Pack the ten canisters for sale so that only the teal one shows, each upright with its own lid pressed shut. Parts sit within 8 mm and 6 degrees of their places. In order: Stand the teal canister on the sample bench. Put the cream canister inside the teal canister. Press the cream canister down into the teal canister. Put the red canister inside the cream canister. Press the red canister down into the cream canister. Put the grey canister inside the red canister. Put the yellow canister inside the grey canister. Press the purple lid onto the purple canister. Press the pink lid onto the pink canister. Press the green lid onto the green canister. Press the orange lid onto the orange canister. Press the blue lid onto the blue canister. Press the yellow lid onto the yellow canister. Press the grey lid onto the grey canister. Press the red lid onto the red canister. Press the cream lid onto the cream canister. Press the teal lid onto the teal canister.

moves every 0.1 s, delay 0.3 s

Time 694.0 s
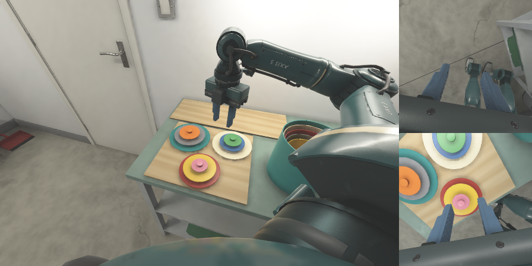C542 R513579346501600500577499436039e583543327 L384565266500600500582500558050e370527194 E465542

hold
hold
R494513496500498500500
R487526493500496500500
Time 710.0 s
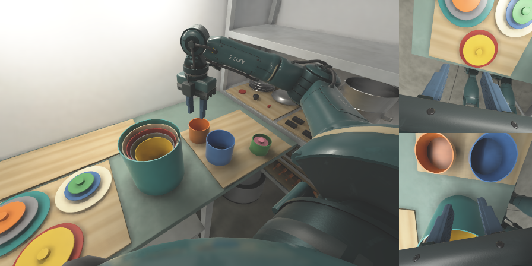C542 R492579357501600500580500441039e563544338 L383565266500600500582500558050e370527195 E465542

B502537511
B502538511
B502538511
B502538511
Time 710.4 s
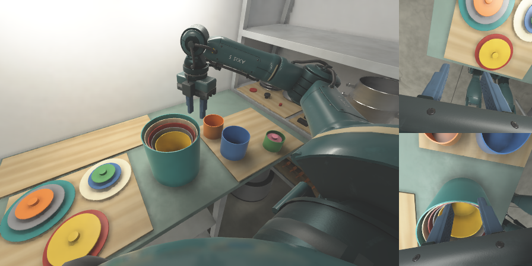C542 R492579357501600500580500441039e564544338 L383565266500600500582500558050e371527196 E465542

B502537511
B502535511
B502533510
B502530509
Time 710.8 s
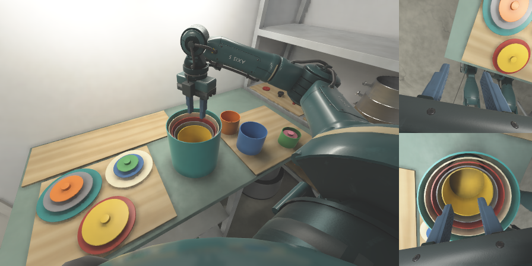C542 R492579357501600500580500441039e564544338 L383565266500600500582500558050e371527196 E465542

B501526507
B501522506
B501518505
B501514504
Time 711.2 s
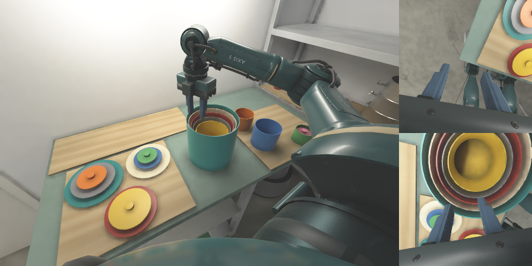C542 R492579357501600500580499441039e564544338 L383565266500600500582500558050e371527195 E465542

B501509503
hold
hold
hold
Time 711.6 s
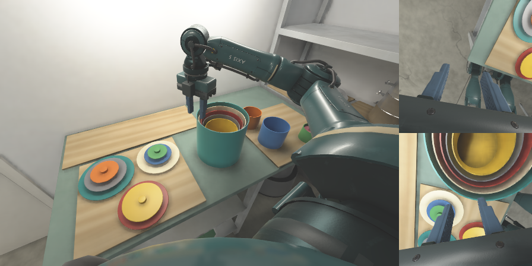C542 R492579357501600500580499441039e563544337 L384565266500600500582500558050e370527195 E465542

hold
hold
hold
hold
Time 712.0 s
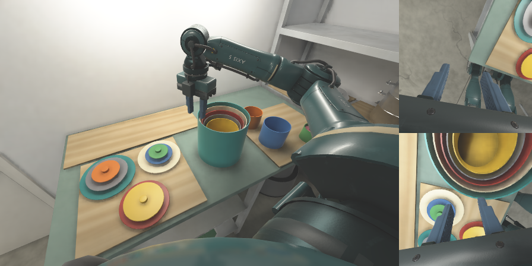C542 R492579357501600500580500441039e562544337 L383565266500600500582500558050e369527194 E465542

R485502499500498500500
R469506499500497500500
R458517499500496500500
R456527499500497500500
R457536497500497500500
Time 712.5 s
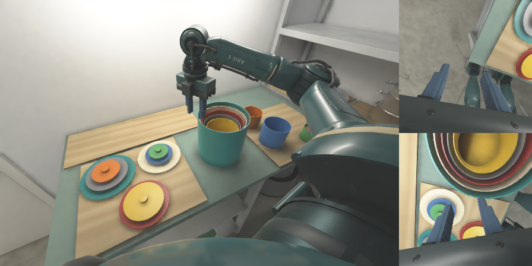C542 R490579357501600500581500441039e560544338 L383565266500600500582500558050e369527194 E465542

R458540496501497500500
R460542496501496501500
R462539498500497501500
R469532499500497501500
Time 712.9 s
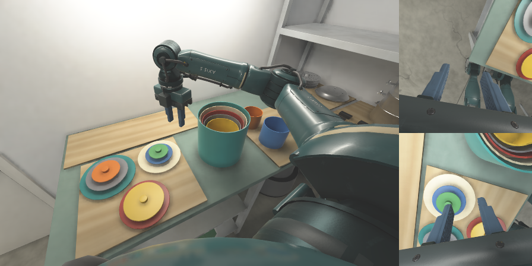C542 R472589356501600500584499445039e544548340 L383565266500600500582500558050e369527194 E465542

R477523500
R488512500
R496504500
hold
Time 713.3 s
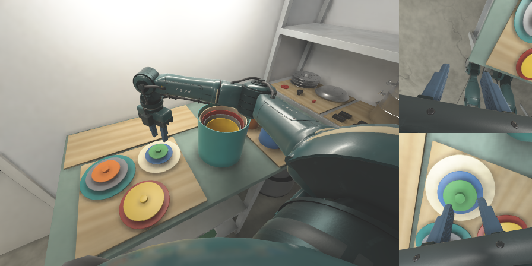C542 R457605355501600499586499449039e530555339 L383565266500600500582500558050e369527194 E465542

hold
R500512499
R499524498
R499528498
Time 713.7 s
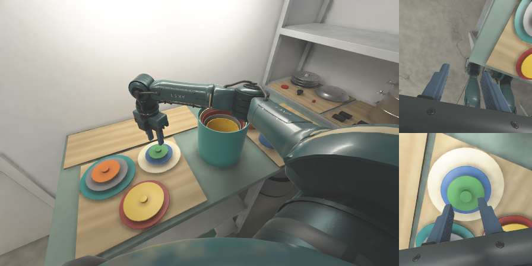C542 R454608355500600500587500450039e527556338 L383565266500600500582500558050e369527194 E465542

R499523499
R500516499
R500510498
R500505498
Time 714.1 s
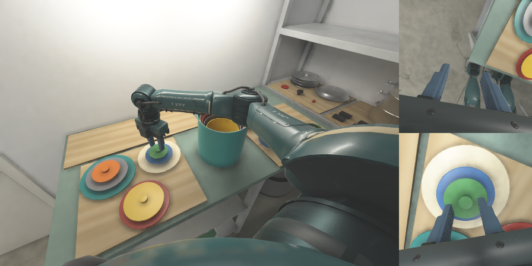C542 R454617354500600500587500450039e527559337 L383565266500600500582500558050e369527194 E465542

hold
R500501500
R500501500500500500461
R500500500
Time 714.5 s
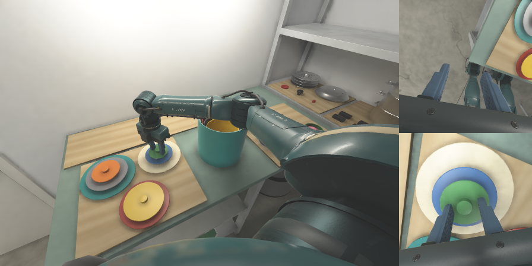C542 R454621353500600500587500450039e527562337 L383565266500600500582500558050e369527194 E465542

hold
R501500501
hold
hold
hold
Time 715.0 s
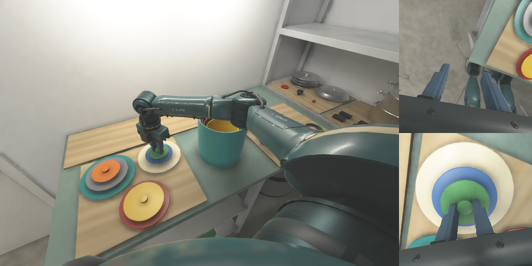C542 R454621353500600500587500450022e527562337 L383565266500600500582500558050e369527194 E465542

hold
R502486499
R505471498
R513459501500501500500
R522455505
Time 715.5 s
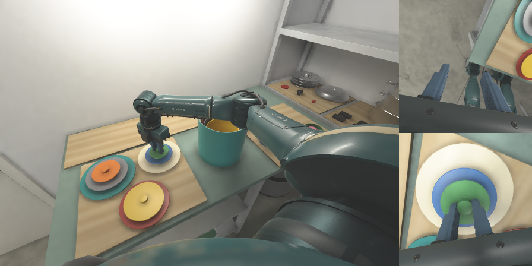C542 R454621353500600500587500450021e527562337 L383565266500600500582500558050e369527194 E465542

R529453507500502500500
R533453506500503500500
R535454506499503499500
R537456507499502499500
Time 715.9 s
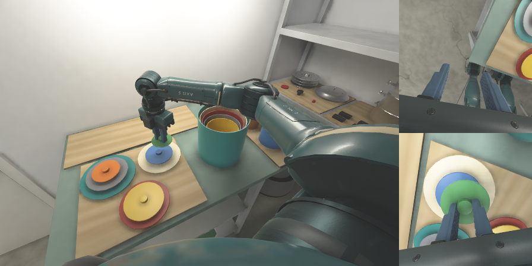C542 R461603355500600500586500449022e533555339 L383565266500600500582500558050e369527194 E465542

R541464509500502499500
R546472512500503500500e539485495
R550483513500504500500e543485492
R553492512499504499500e543489489
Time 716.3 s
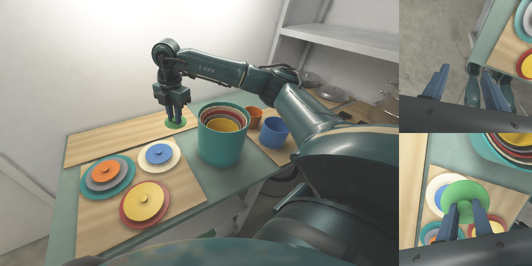C542 R476585357500600500584500446022e545547340 L383565266500600500582500558050e369527194 E465542

R554497510499504499500
R555497511500504500500
R556499511500505500500
R555500512500505500500
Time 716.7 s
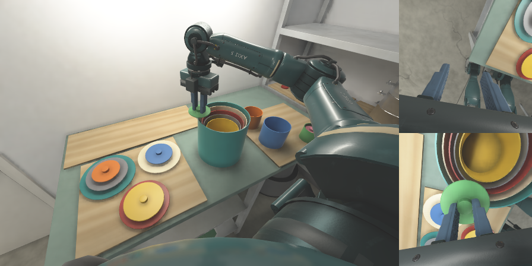C542 R497578363501600500581500441021e563542337 L383565266500600500582500558050e369527194 E465542

R554501512500504499500
R553500511500504499500
R553500510500504500500
R554501510500504500500
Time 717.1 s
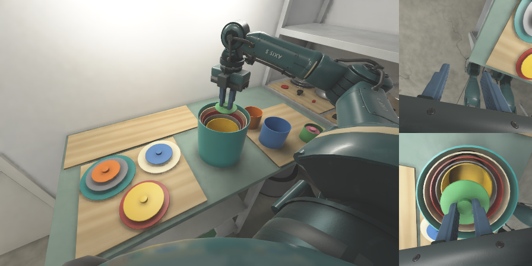C542 R520578368500600500577500436021e580541329 L383565266500600500582500558050e369527194 E465542

R555504510500504500500
R554507509500504499500
R554511510500505499500
R553516511500504500500
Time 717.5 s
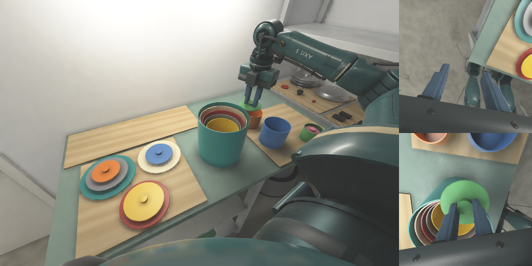C542 R543578372500600500573500432021e592540320 L383565266500600500582500558050e369527194 E465542

R551519511500504500500
R549520511500504500500
R549519511501504499500
R551519511501504499500
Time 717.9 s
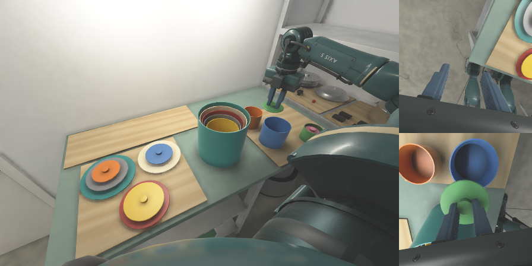C542 R566584376500600500569500427021e600539311 L383565266500600500582500558050e369527194 E465542

R551519510500504500500
R550521510500504500500
R548524511501504499500
R545525512501503499500
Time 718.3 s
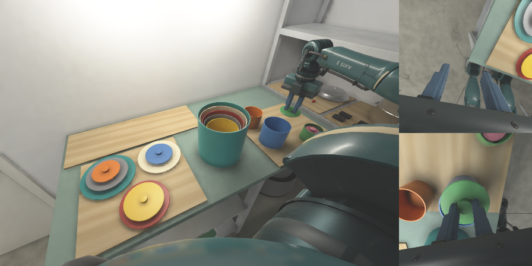C542 R587592381500600500564500423021e603539308 L383565266500600500582500558050e369527194 E465542

R537522509500503500500
R527517506500502500500
R515509503
R505503501
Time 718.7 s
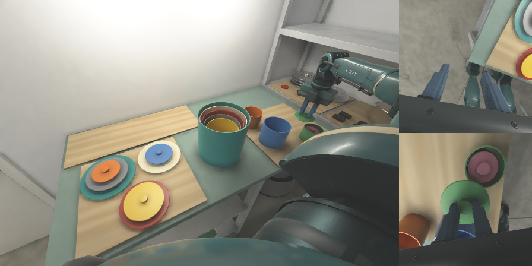C542 R607602386500600500560500420021e601540310 L383565266500600500582500558050e369527194 E465542

hold
hold
hold
R508501493
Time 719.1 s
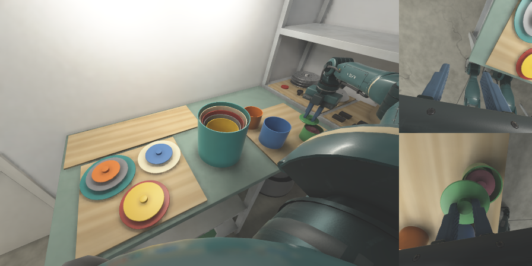C542 R612605387500600500559500419021e598542313 L383565266500600500582500558050e369527194 E465542

R517502486
R518507485
R513512490
R507516496
R503516499
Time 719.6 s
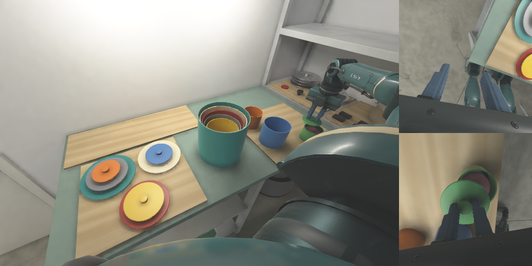C542 R616606384500600500559500419021e600541311 L383565266500600500582500558050e369527194 E465542

R500514500
R500511500
R500509500
R500510500
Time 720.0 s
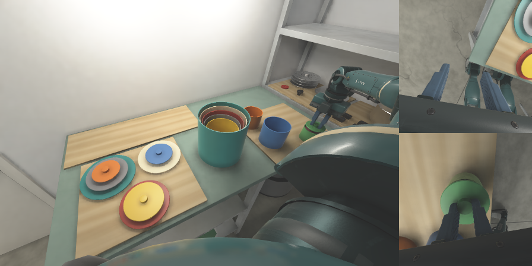C542 R619612381500600500559500419021e601541310 L383565266500600500582500558050e369527194 E465542

R500511500
hold
hold
R499492502
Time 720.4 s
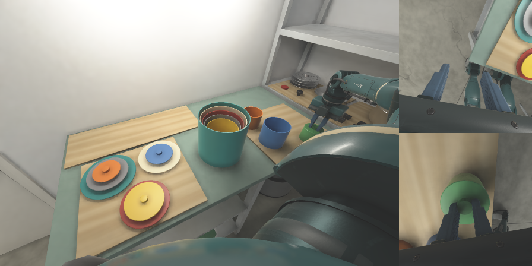C542 R620614382500600501559500419021e601542312 L384565266500600500582500558050e370527195 E465542

R495474504
R485459508
R472455511501501500500
R465459514501502500500
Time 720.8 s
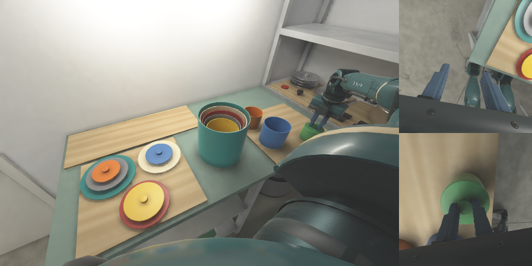C542 R619612382500600500559500419021e600541311 L383565266500600500582500558050e369527194 E465542

R463463514500502500500
R460468515500502500500
R456473518500502500500
R453483518500502500500
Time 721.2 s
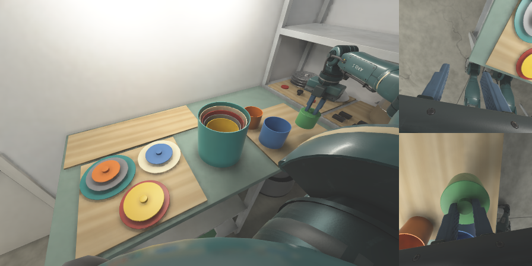C542 R608594386501600501558500418022e600540311 L383565266500600500582500558050e369527194 E465542

R452491518500502500500e480500520 Le500501500
R451496519500502500500e476500521
R451498522500502501500e471500525
R452503522500502501500
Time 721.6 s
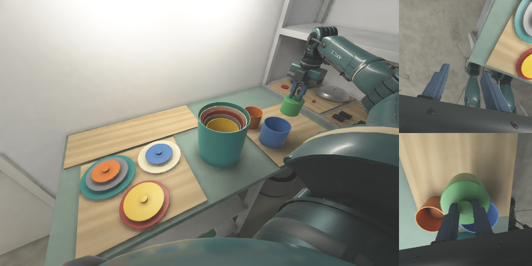C542 R589585393501600500555500417022e594541318 L383565266500600500582500558050e369527194 E465542

R455506520500502500500
R463507516501502500500
R473507511
R486505505500501500500
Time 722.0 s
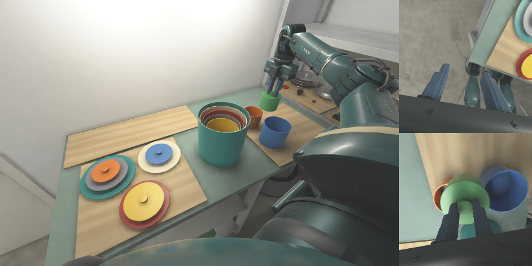C542 R568585402500600500553500415021e582541328 L383565266500600500582500558050e369527194 E465542

hold
hold
R500499500
hold
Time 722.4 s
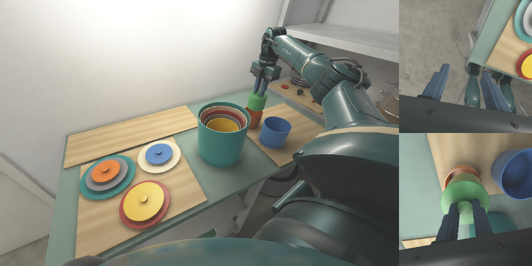C542 R559587406500600500551500414021e573542333 L383565266500600500582500558050e369527194 E465542

R499505501
R498518501
R497531501
R498538501
R499539501
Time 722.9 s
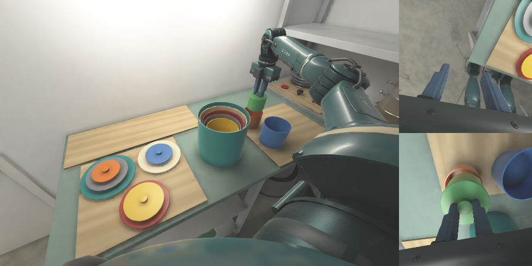C542 R558589406500600500551500414021e573542333 L383565266500600500582500558050e369527194 E465542

R500538501
R500533501
R499524500
R499513500
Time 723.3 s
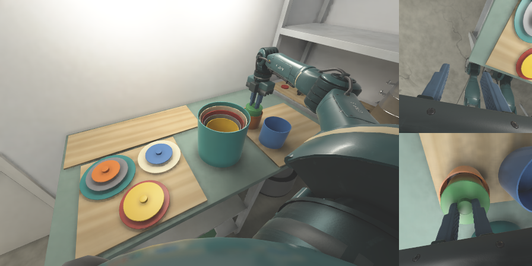C542 R558605407500600500551500414021e572548333 L383565266500600500582500558050e369527194 E465542

R500505500
R500504500500500500515
R500504500500500500506
R501503500
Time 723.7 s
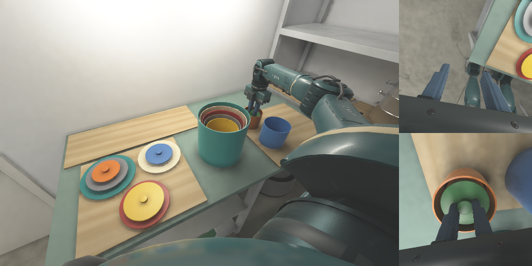C542 R558613407500600500551500414021e571551333 L383565266500600500582500558050e369527195 E465542

hold
hold
hold
R499488499
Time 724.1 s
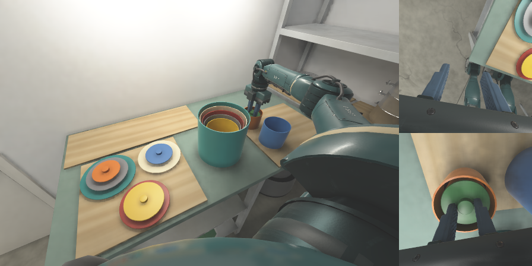C542 R558613407500600500551500414027e571551333 L383565266500600500582500558050e369527195 E465542

R495472497500499500500
R484460492500497500500
R473459486500494500500
R466462481500492500500
R462464479500492500511
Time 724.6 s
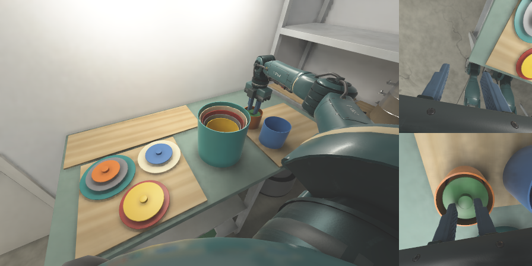C542 R557608406500600500551500414027e572549332 L383565266500600500582500558050e369527194 E465542

R458465479499492500500
R455466478499492500500
R452474476499491500500
R451484474500490500500
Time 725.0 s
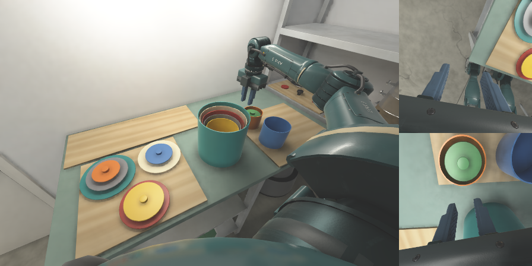C542 R543592399501600501560500420030e576545331 L383565266500600500582500558050e369527194 E465542

R450492474500489500500
R450498475499490500500e482497508
R449499474499490500500e479499508
R449499474500489500500e475500509
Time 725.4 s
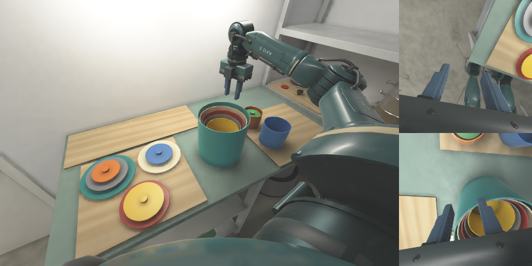C542 R524580389501600501570500428038e572543334 L383565266500600500582500558050e369527194 E465542

R449500472500489501500
R448501472499489501500
R449504472499490500500
R449506472500490500500
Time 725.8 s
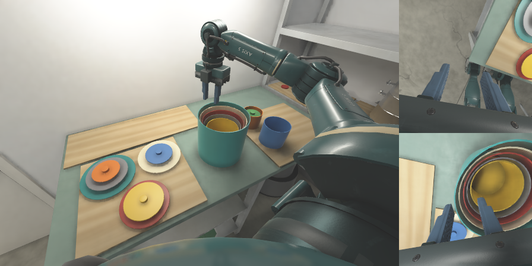C542 R500579377501600501581500442038e560543338 L383565266500600500582500558050e369527194 E465542

R450511474500490500500
R450515476500490500500
R451518477500490500500
R451519476500490501500
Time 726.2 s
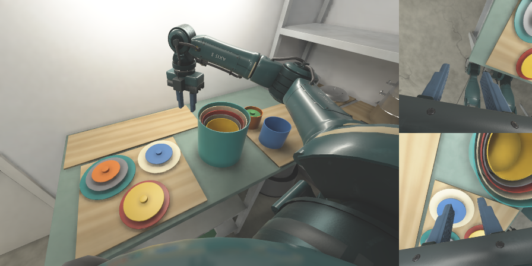C542 R481581366501600501588500453038e549544340 L383565266500600500582500558050e369527194 E465542

R451519474500490501500
R451520474500490500500
R452520475500490500500
R452520476500491501500
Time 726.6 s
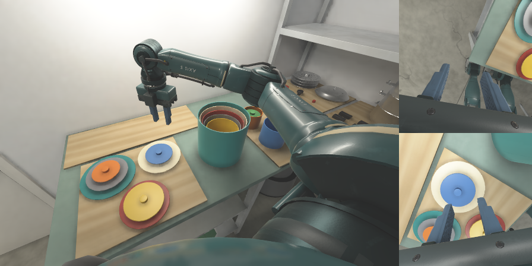C542 R460588356501600501594499466038e532547340 L383565266500600500582500558050e369527194 E465542

R453520477500491501500
R452520477500490500500
R453521475500490500500
R455520475500491501500
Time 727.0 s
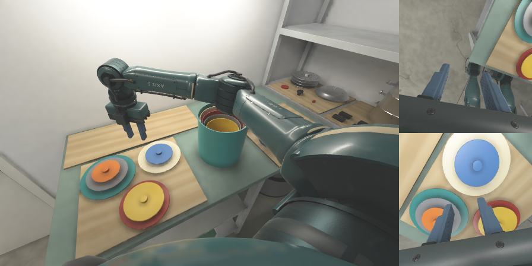C542 R440596345501600500598499480038e514550336 L383565266500600500582500558050e369527194 E465542

R463517480501492501500
R473513486501494501500
R486507493
R495502499500499500500
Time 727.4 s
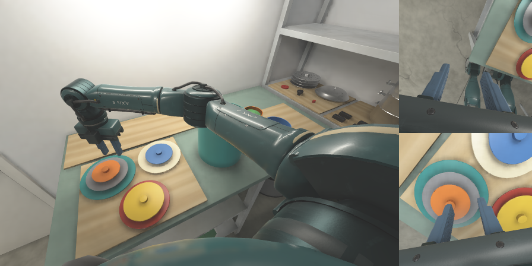C542 R420605334501600500600499494038e494552325 L383565266500600500582500558050e369527194 E465542

R500500501
hold
R500502500
R498511500
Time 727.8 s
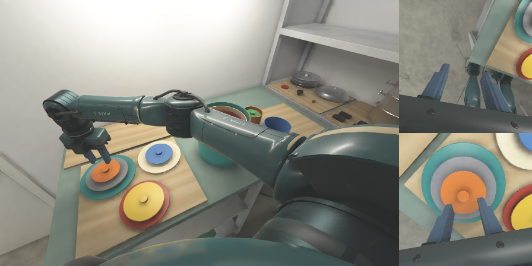C542 R413609331501600501600499499038e487552319 L383565266500600500582500558050e369527194 E465542

R497522499
R497525499
R498522500
R499515501500500501500
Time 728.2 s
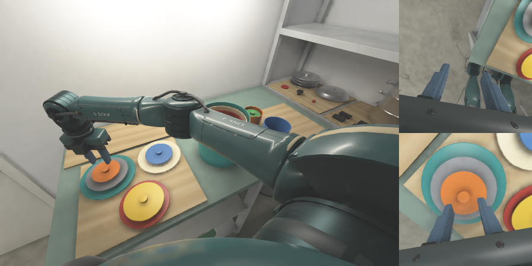C542 R412610331501600501600499500038e486553318 L383565266500600500582500558050e369527194 E465542

R500510500
R499505500
hold
R500500500
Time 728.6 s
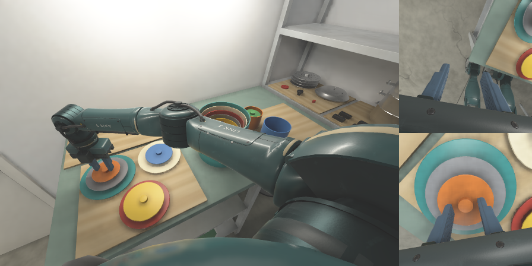C542 R412619331501600500600499500038e485557316 L383565266500600500582500558050e369527194 E465542

R500500500500500500462
hold
R499499500
hold
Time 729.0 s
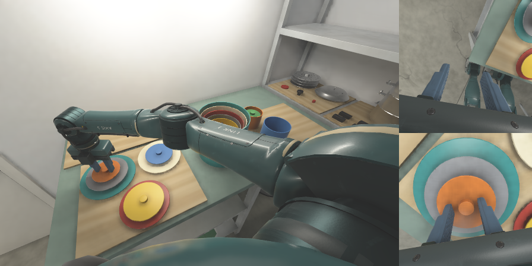C542 R411621331500600500600500500038e485558315 L383565266500600500582500558050e369527194 E465542

hold
hold
hold
hold
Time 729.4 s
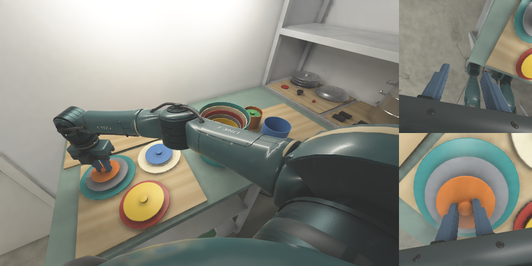C542 R411621331500600500600500500022e484557315 L383565266500600500582500558050e369527194 E465542

R502486501
R506472503
R519469510500501500500
R533476517500503500500
R542476523499504500500
R545473525499505500500
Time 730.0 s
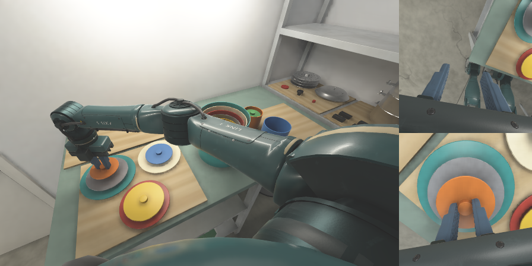C542 R412615331500600501600500500022e486555318 L383565266500600500582500558050e369527194 E465542

R546473527500505499500
R546474528500505499500e542494519
R546474528499505499500
R545473528499504500500
